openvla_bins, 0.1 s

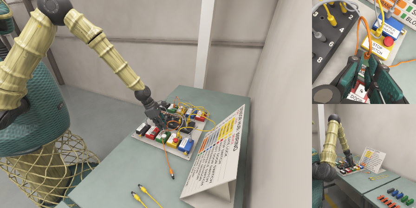R 40 128 845, 48 80 36, -26 52 -82, 14. Base. Camera 1510, -5 -85 -52

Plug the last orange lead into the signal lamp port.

128 129 129 128 128 127 0 128 128 128
